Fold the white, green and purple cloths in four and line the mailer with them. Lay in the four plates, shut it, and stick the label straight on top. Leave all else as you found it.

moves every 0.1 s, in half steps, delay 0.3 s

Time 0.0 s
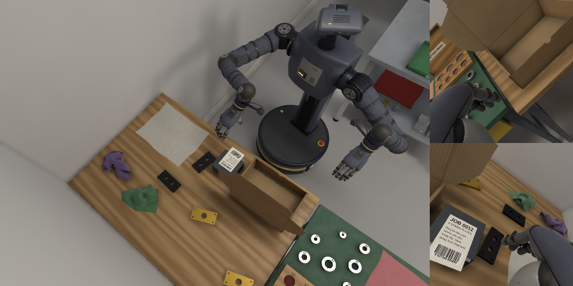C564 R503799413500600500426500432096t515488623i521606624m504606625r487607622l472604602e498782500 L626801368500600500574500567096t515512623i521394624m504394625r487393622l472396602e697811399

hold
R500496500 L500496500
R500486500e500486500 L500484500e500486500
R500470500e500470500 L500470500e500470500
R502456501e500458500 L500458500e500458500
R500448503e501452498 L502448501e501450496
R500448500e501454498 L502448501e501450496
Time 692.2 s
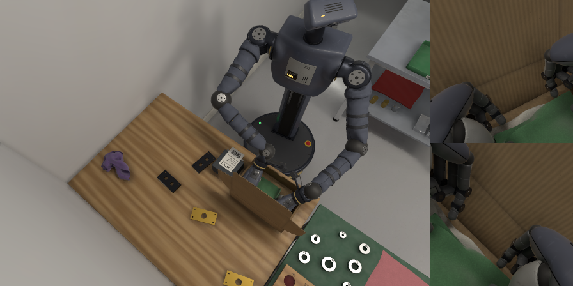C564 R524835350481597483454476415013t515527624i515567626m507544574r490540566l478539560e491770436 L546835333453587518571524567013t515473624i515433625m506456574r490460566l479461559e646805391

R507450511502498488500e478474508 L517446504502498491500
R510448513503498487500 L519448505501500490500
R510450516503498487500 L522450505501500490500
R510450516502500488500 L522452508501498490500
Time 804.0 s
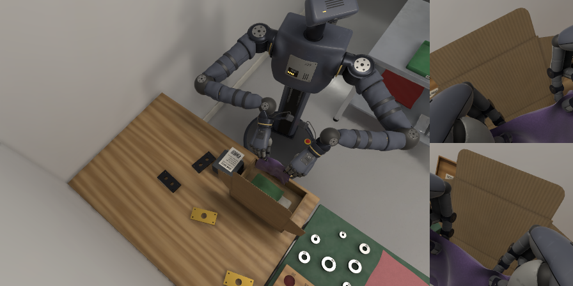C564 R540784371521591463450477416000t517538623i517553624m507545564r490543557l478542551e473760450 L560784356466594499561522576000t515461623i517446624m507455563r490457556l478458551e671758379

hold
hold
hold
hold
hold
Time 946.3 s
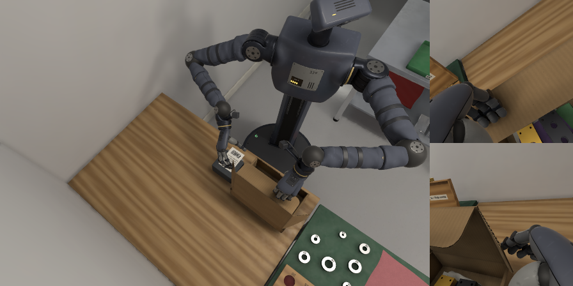C564 R509791374560565453438500421089t515494624i521597626m504599626r487600622l472600605e460764488 L552774337504598521562481576046t515483624i521423625m503422625r487423621l473421609e647721346

R514494493i502499500
R514494493 Lm500496501
R515494494
R515494494i502500501 Lm500497501
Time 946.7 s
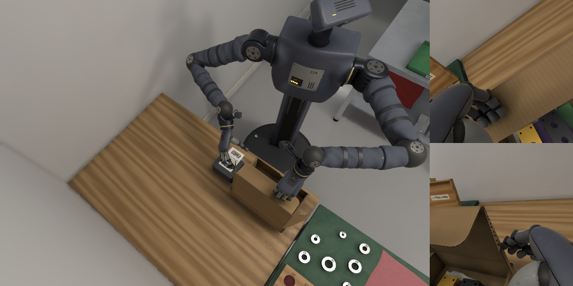C564 R511790373560565453439500421089t515494624i521597626m504599626r487600622l472600605e461766487 L552774337504598521562481576046t515483624i521423625m504422625r487423621l473421609e647721346

R514492493
R514492493i502500500
R514494493 Lm500498501
R512494492
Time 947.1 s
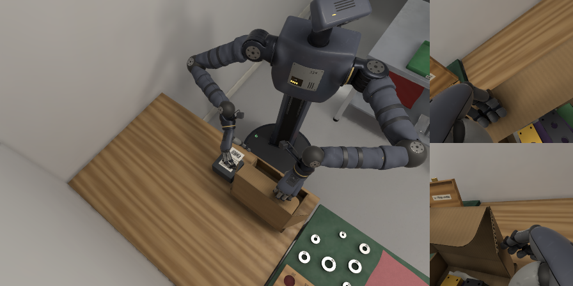C564 R514790373560565453438500421090t515494624i521598626m504599626r487600622l472600605e462768485 L552773337504598521562481576046t515483624i521423625m504422625r487423621l473421609e647721346

R512494492
R515494492i503500500
R515494492 Lm501498501
Lm501499501
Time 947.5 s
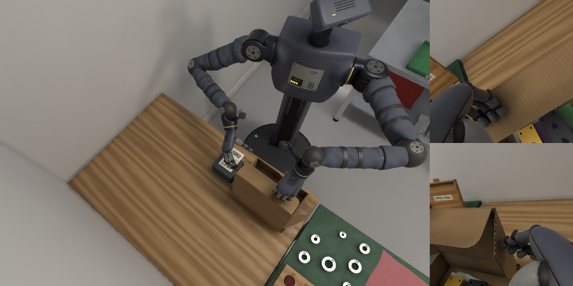C564 R515789371560565453438501421090t515494624i520599626m504599626r487600622l472600605e463770483 L552774337504598521562481576046t515483624i521423625m504422626r487423621l473421609e647721346

hold
Lm500499501
hold
hold
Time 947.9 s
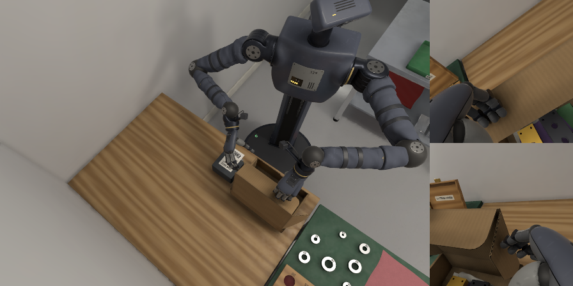C564 R517788371560565453438500421090t515494625i521599625m504599626r487600622l472600605e464772482 L552774337504598521562481576045t515483624i521423625m505423626r487423621l473421609e647721346

hold
R502498494 L500504497 B499500500
R501498490 L498504493 B497500500
R500498487 L496504492 B495500500
R499498486 L496506489m499498500 B493500500
R497498482 L494506485 B491500500
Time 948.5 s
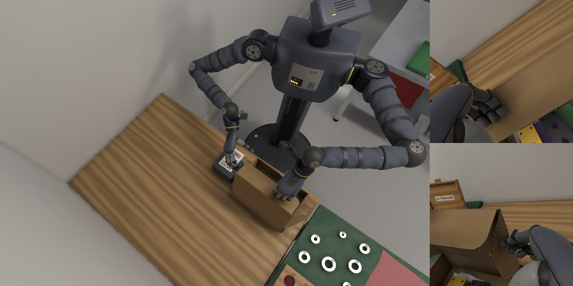C564 R517788370560565453439500421090t515494625i521599625m504599626r487600622l472600605e464772482 L552773336504598521562481576045t515483624i521423625m504423626r487423621l473421609e647721347

R495498478i502500500 L493504481 B490500500
R494498476 L492504478 B488500500
R494498474 L492504475 B487500500
R493498471 L492504475 B486500500
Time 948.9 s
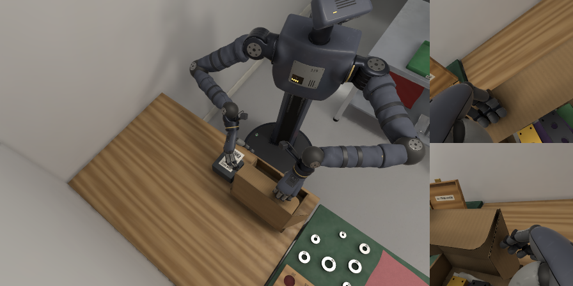C564 R517788371560565453439500421090t515494624i522599625m504599626r487600622l472600605e465772483 L552774337504598521563481576045t515483624i521423625m504423625r487423621l473421609e647721350

R492498469 L491504474 B485500500
R492500469i501501501e498496475 L489506470m500498501 B484500500
R492500469 L489506470 B484500500
R490498468i501500500 L489506470 B484500500
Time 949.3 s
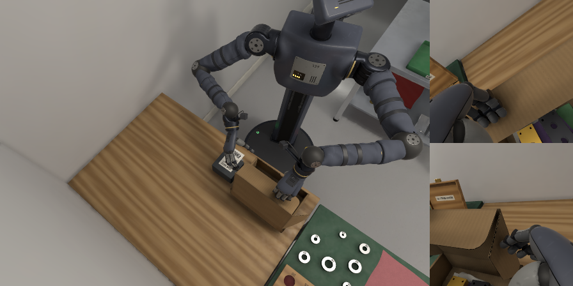C564 R517788370561564453439500421090t515494625i522599625m504599626r487600622l472600605e468773484 L552773337504598522563481576045t515483624i521423625m504423625r487423621l473421609e646722355

R490500468 L489506470 B484500500
R490500468i501500499 L489506470 B484500500
R490500471 L489506473m501498501 B485500500
R492500472 L491504474 B486500500
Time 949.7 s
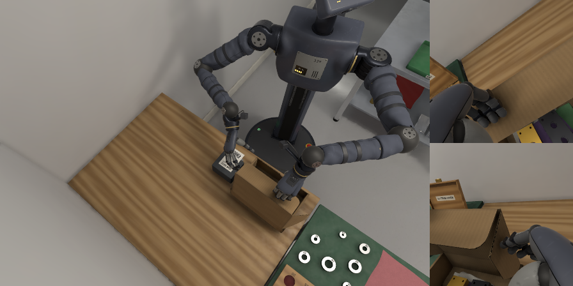C564 R517788371561564453439500421091t515494624i521600626m504599626r487600622l472600605e470773485 L552773337504598522563480576045t515483624i521423625m504423625r487423621l473421609e645723361

R494500474 L491504474e480498499 B487500500
R494500476 L490506478m500498501e482494500 B488500500
R494500479 L491506482e483502499 B489500500
R496500483 L494506485e487506500 B491500500
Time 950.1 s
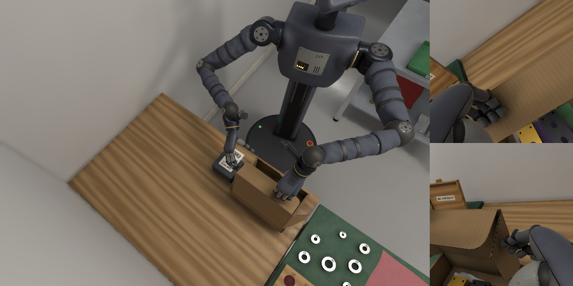C564 R517788371561564453439500421091t515494624i521600625m504599626r487600622l472600605e473773486 L552773337504598522562480576045t515483624i521423625m504423625r487423621l473421609e644723367

R496500486 L495504488 B493500500
R499502489 L496506489 B495500500
R499502492i502499501
Ri502498501
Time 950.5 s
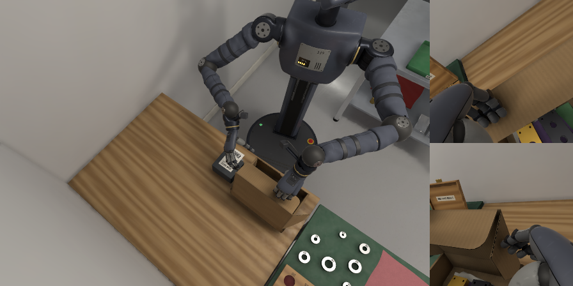C564 R517788371561564453439500421091t515494624i521600625m504599626r487600622l472600605e475773487 L553773338504598521562481576045t515483624i521423625m504423625r487423621l473421609e643722371

hold
hold
hold
R501500498500500500500 L501500498500500500500
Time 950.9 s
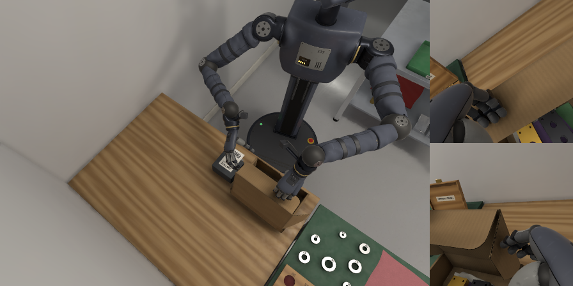C564 R517788371560564453439500421090t515494625i521599626m504599626r487600622l472600605e475773487 L552773337504598521562481576045t515483624i521423625m504424625r487423621l473421609e642723371

L503494497m500497501
L504490495
Ri501499500 L508482491m499497501
L509472486
L513468482m499497500
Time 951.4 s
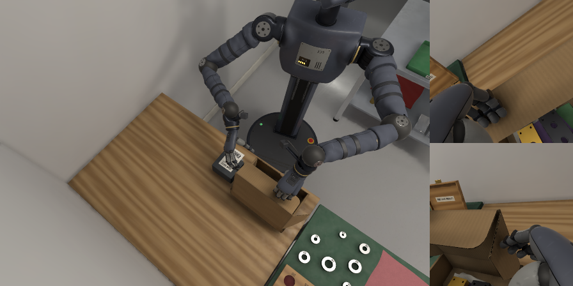C564 R517788371560564453438500421090t515494625i522599626m504599626r487600622l472600605e475773487 L552772337504598521563481576045t515483624i521423625m504424625r487423621l473421609e643722371

Ri500498500 L514468480500500503500
L514468478500500506500m500499500
L515468473501498508500m500502500
L518472473501498514500
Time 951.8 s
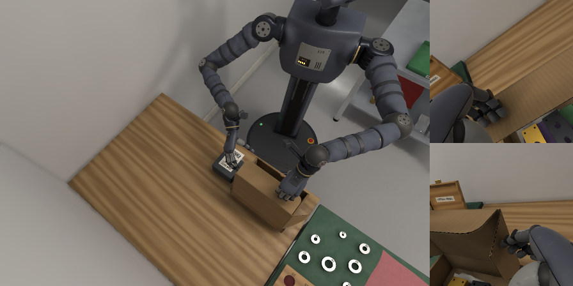C564 R517788371560564453438500421091t515494624i522600625m504599626r487600622l472600605e475773487 L554766334504598521563481576046t515483624i521423625m504421626r487423621l473421609e644720371

L519476471501498517500m501502499
Ri501497501 L523484470501498517500
L524488468503498515500m500501500
L527496468504498514500
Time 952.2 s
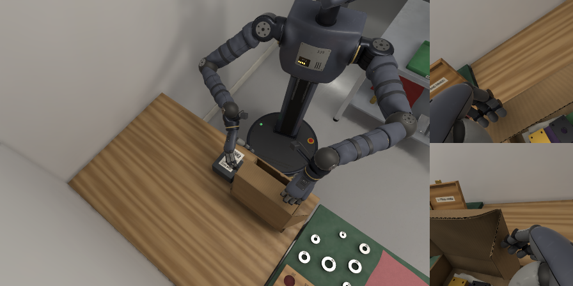C564 R517788371560564453438500421091t515494625i521600625m504599626r487600622l472600605e475773487 L557760329496597522563485576046t515483624i521423625m504422626r487423621l473421609e648720371

Ri501496501 L530500468504498514500
L535506464507496514500e523512501
L538506461507496514500e517512501
L539506463507496514500e520514504
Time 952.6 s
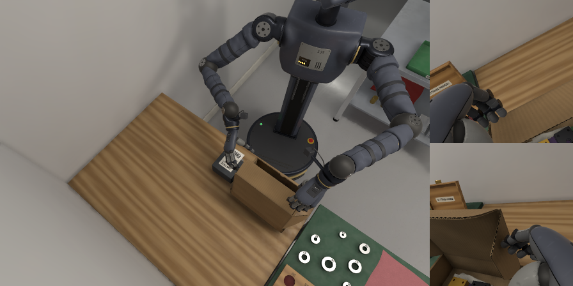C564 R517788371560564453438500421091t515494624i521600625m504599626r487600622l472600605e475773487 L562758322485596524563490577045t515483624i521423625m504423625r487423621l473421609e653723371

L538508464507498516500
L538510464507498516500
L535514464508496515500
Ri501496502 L533514467508496515500
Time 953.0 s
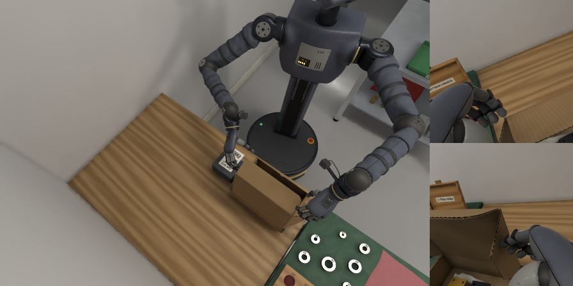C564 R517788371560564452438500421091t515494625i521600625m504599626r487600622l472600605e475774487 L569759314475592529562493578045t515483624i521423625m504423626r487423621l473421609e656726372

L529514472508498515500
Ri501496501 L525516479507498514500
L519516487507498514500
L512520492507498514500
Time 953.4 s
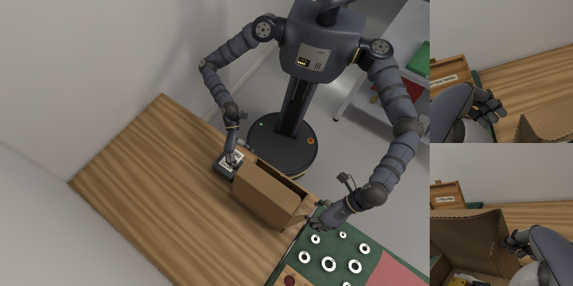C564 R517788371560564453438500421090t515494624i521599626m504599626r487600622l472600605e475773487 L576761307463587534561495579045t515483624i521423625m504423626r487423621l473421609e657730372

Ri501498500 L505524497508500512500
L502534501508500512500
L500544500508500515500
L503552500508500515500
